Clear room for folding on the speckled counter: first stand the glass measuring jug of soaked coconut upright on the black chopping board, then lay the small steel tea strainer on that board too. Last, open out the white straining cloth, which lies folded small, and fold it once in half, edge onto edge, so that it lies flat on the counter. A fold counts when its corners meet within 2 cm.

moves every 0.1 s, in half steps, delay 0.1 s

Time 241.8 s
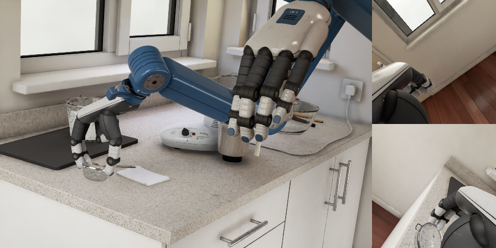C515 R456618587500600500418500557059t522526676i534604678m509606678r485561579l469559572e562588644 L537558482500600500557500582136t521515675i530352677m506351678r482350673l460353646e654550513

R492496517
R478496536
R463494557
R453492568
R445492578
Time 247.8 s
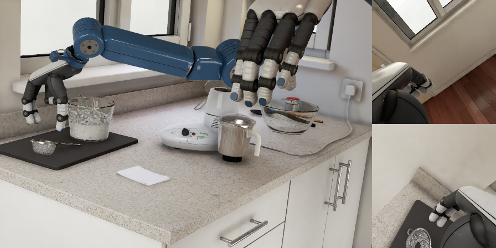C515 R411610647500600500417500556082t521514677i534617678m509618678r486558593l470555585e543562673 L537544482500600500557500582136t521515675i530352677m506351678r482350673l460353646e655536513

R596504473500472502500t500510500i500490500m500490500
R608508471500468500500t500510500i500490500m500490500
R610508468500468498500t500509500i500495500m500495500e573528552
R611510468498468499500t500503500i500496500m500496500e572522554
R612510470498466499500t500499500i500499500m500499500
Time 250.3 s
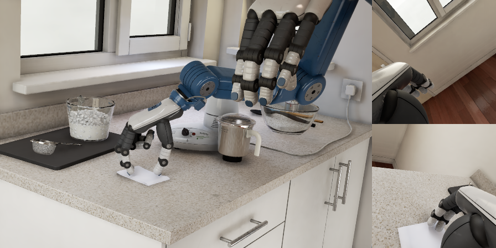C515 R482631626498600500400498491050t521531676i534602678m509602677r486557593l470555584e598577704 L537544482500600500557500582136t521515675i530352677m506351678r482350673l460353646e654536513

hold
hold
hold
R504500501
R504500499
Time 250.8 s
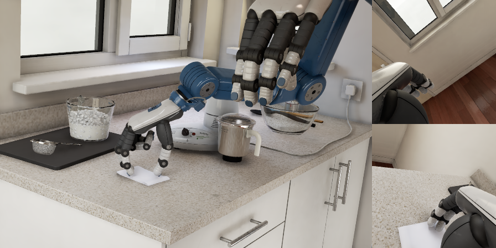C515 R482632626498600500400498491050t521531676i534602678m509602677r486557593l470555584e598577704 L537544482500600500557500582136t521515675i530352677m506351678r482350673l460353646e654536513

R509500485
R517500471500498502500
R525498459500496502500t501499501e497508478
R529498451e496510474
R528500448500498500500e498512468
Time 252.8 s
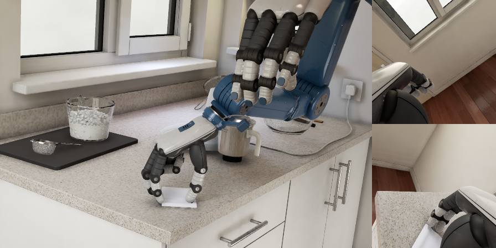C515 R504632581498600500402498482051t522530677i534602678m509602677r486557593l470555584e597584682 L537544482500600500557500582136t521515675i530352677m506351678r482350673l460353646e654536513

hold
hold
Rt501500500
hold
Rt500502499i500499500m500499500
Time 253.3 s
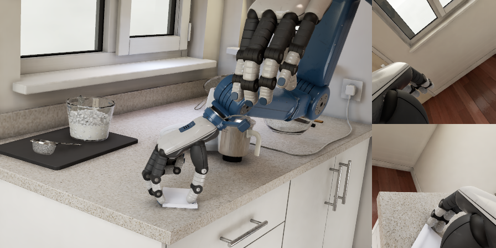C515 R505632581498600500402498482051t522530677i534602678m509602677r486557593l470555584e597584681 L537544482500600500557500582136t521515675i530352677m506351678r482350673l460353646e654536513

R509500502t499505500i500495500m500495501
R513500503t499506500i500492500m500492500
R514498505t500504500i500496500m500495500
R513500503t500504500i500495500m500495500
R509500502t500503500
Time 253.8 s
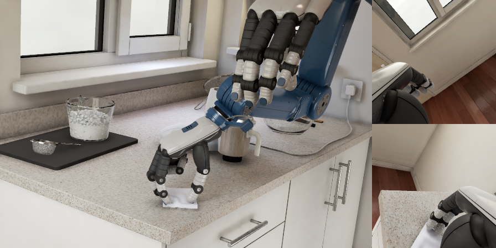C515 R506632581498600500402498482038t522537676i534596678m509595678r486557593l470555584e598584682 L537544482500600500557500582136t521515675i530352677m506351678r482350673l460353646e654536513

Rt500503500
R502500500502500491500t500502499m500498499
R500500500502500485500t501510498i499495499m500494498r500501497l500501497
Rt501515496i499491498m500492497r500500496l501500496
R502500501501496496500t501513497r500500496l501500496
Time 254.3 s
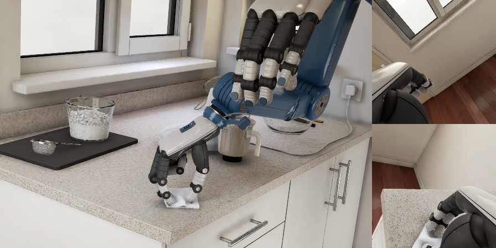C515 R507632581504600501402504482022t522546675i533590677m509589676r486557592l470556583e597584680 L537544482500600500557500582136t521515675i530352677m506351678r482350673l460353646e654536513

R506500499501484498500t500506499m500497500r500500496l501501496
R507498496500472500500t500498501i500499500m500500501r500500496l501501496
R507498494500466500500t499495502i500501501r499501496l500501497
R509498494500462500500t499495502m500501501r499501496l500500497
R508500492498462500500t499496502i501501501l500501498
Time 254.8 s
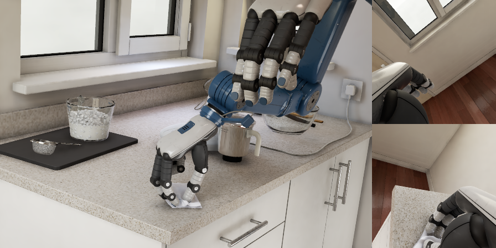C515 R508632580505600503408505462013t522551674i533585677m509585676r486557585l470557577e592582685 L537544482500600500557500582136t521515675i530352677m506351678r482350673l460353646e654536513

R508500492498462499500t500497501r500502499
R508500492498464499500m500500501r500502502l500500502
R509500494498462499500t500499500r500501503l500499503
R511500493500462498500r500499504l501499504
R509500494500462498500t500499501r500499504l501499503
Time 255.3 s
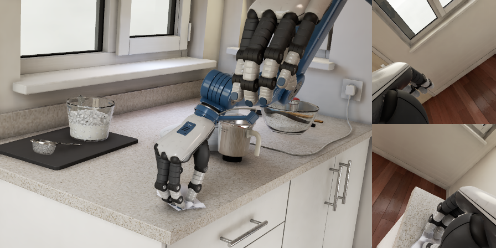C515 R509632578503600504426505433017t522547676i533585677m509585677r486559586l469557578e580576695 L537544482500600500557500582136t521515675i530352677m506351678r482350673l460353646e654536513

R511500493498464499500l501499503
R509498494498464499500t500499500r500500502
R509500494498466499500i500501501r500500502
R507500496498474499500l500500501
R506498499500486498500t500501500l500500501
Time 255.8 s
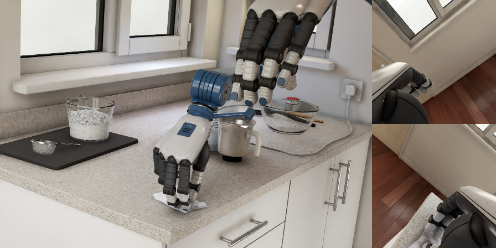C515 R511632576502600505452505413018t522545676i533584677m509585677r486558590l470556581e566568702 L537544482500600500557500582136t521515675i530352677m506351678r482350673l460353646e654536513

hold
Rr500499501
R502500501
Rl501500501
hold
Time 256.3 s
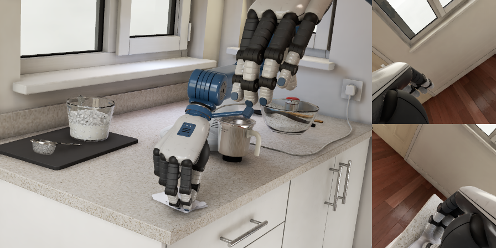C515 R511632576503600505455506411017t522546676i533584678m509585677r486557591l470556582e563566703 L537544482500600500557500582136t521515675i530352677m506351678r482350673l460353646e654536513

hold
hold
hold
hold
hold
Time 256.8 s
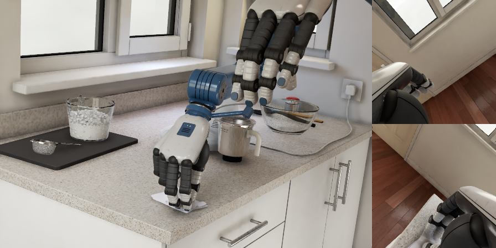C515 R511632576503600505455506411017t522546676i533584678m509585677r486557592l470556583e563566703 L537544482500600500557500582136t521515675i530352677m506351678r482350673l460353646e654536513

hold
hold
hold
hold
hold
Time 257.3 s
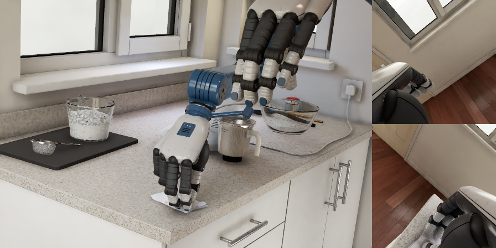C515 R511632576503600505455506411017t522546676i533584678m509585677r486557592l470556583e563566703 L537544482500600500557500582136t521515675i530352677m506351678r482350673l460353646e654536513

hold
hold
hold
hold
hold
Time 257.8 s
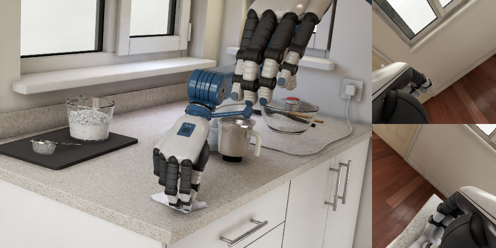C515 R511632576503600505455506411017t522546676i533584678m509585677r486557592l470556583e563566703 L537544482500600500557500582136t521515675i530352677m506351678r482350673l460353646e654536513

hold
hold
hold
hold
hold
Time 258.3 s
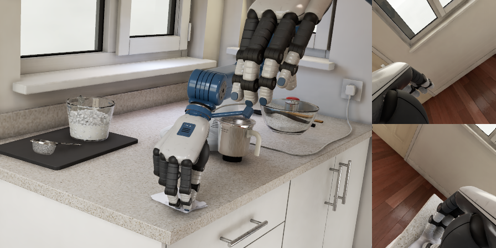C515 R511632576503600505455506411017t522546676i533584678m509585677r486557592l470556583e563566703 L537544482500600500557500582136t521515675i530352677m506351678r482350673l460353646e654536513

hold
hold
hold
hold
hold
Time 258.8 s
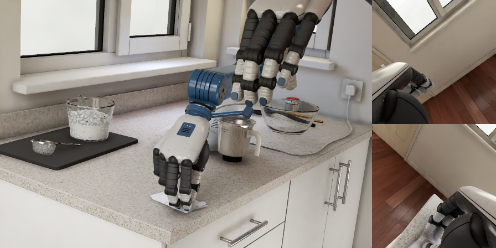C515 R511632576503600505455506411017t522546676i533584678m509585677r486557592l470556583e563566703 L537544482500600500557500582136t521515675i530352677m506351678r482350673l460353646e654536513

hold
hold
hold
hold
hold
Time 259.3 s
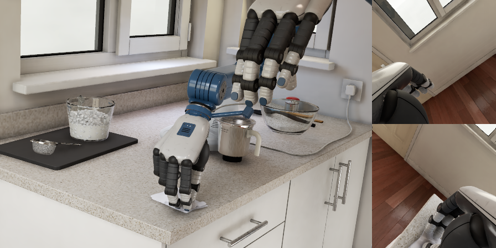C515 R511632576503600505455506411017t522546676i533584678m509585677r486557592l470556583e563566703 L537544482500600500557500582136t521515675i530352677m506351678r482350673l460353646e654536513

hold
hold
hold
hold
hold
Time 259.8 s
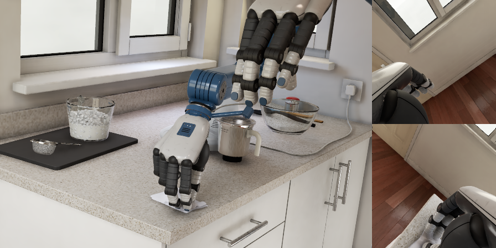C515 R511632576503600505455506411017t522546676i533584678m509585677r486557592l470556583e563566703 L537544482500600500557500582136t521515675i530352677m506351678r482350673l460353646e654536513

hold
Rt500497500i501504500m500503500r500500501
Rt500492501i501510501m500509501l500500501
Rt500490501i501513501m500512501r500500502l500500502
Rt500492500i500512501m500511501
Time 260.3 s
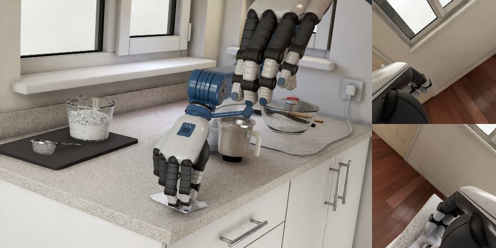C515 R511632576503600505455506411028t522541677i534589677m509590677r486557593l470556584e563566703 L537544482500600500557500582136t521515675i530352677m506351678r482350673l460353646e654536513

Ri500510500m500508500
Ri500508500m500506500
Ri500506501
Rm500503501
hold
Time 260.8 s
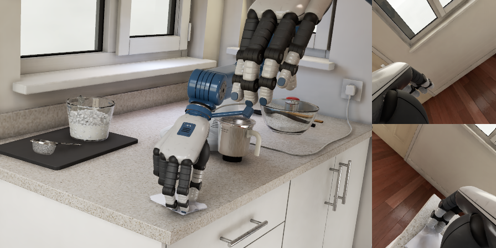C515 R511632576503600505455505411044t521535677i533599677m509600677r486557594l470556585e564566703 L537544482500600500557500582136t521515675i530352677m506351678r482350673l460353646e654536513

R502498501i501503501m500501501
R502484500i501502501m500500501
R499468502500502500500m500499501
R489464513499514502500i500498500m500498500
R482472525499526502500i500497499m500498499
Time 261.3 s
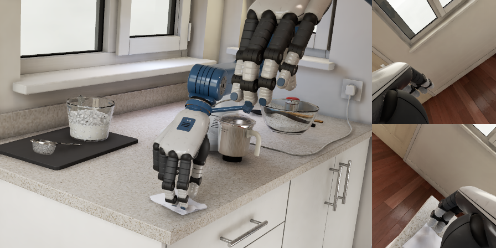C515 R510628576503600504453505412045t522535677i534602679m509601679r486557594l470556585e563566703 L537544482500600500557500582136t521515675i530352677m506351678r482350673l460353646e654536513

R475484533499532502500i500497499m500498499
R472492536500534502500
R472494534500536502500
R471494532499534502500
R472496530499532502500
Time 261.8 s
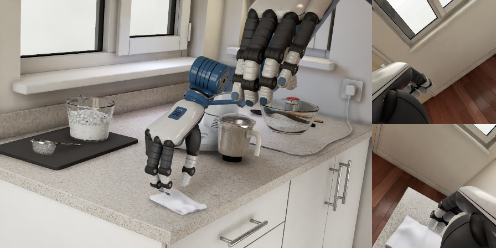C515 R504625584503600502431503428043t522534677i534598678m509598678r486557594l470556585e572569705 L537544482500600500557500582136t521515675i530352677m506351678r482350673l460353646e654536513

R478496526501528504500
R487496516503518503500
hold
hold
hold
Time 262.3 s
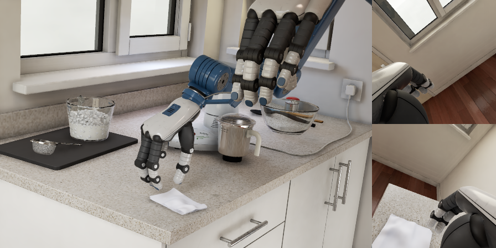C515 R498624589502600501418502443043t522534677i534598678m509598678r486557594l470556585e578573703 L537544482500600500557500582136t521515675i530352677m506351678r482350673l460353646e654536513

hold
hold
R506508499498490500500
R509520496499482502500
R509524496499482502500
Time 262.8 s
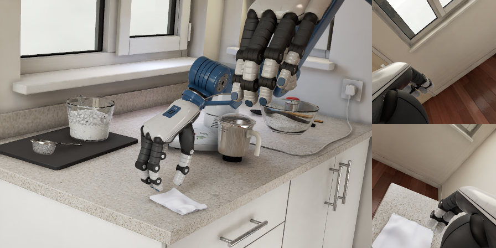C515 R499626588501600501421502439043t522534677i534598678m509598678r486557594l470556585e577572703 L537544482500600500557500582136t521515675i530352677m506351678r482350673l460353646e654536513

R509520496496484501500
R506514499498490500500
R504508499
R504504499
R504504499
